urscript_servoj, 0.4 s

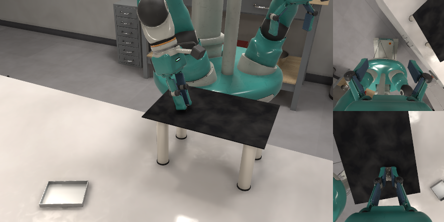R joints 21 10 95 0 56 -59, 483 -369 172, 30 22 -93, 58 -81 0, 13. L joints -43 36 59 -15 99 42, 437 -41 299, 0 0 -100, 0 -100 0, 96. Torso joints 499. Camera 1159 -648 604, -80 28 -53, 33 94 -1
servoj([0.3621, 0.1706, 1.6662, 0.0038, 0.9740, -1.0374]) # right
rq_move(222) # right
servoj([-0.7466, 0.6305, 1.0256, -0.2566, 1.7227, 0.7383]) # left
rq_move(0) # left
set_torso([0.499])

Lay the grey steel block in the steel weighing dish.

servoj([0.3594, 0.1668, 1.6562, 0.0033, 0.9880, -1.0344]) # right
rq_move(254) # right
